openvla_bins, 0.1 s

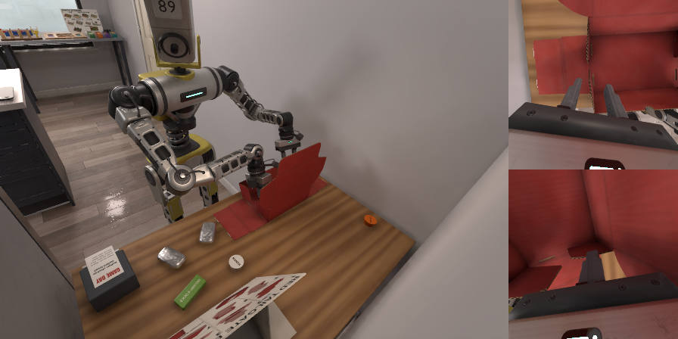R 36 127 955, 19 93 32, 61 14 -78, 0. L 171 -30 1125, 16 94 30, -92 25 -30, 42. Base. Camera 1567, 8 -79 -61

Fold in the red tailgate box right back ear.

128 128 128 128 128 128 0 129 143 135 120 114 118 97 128 128 128
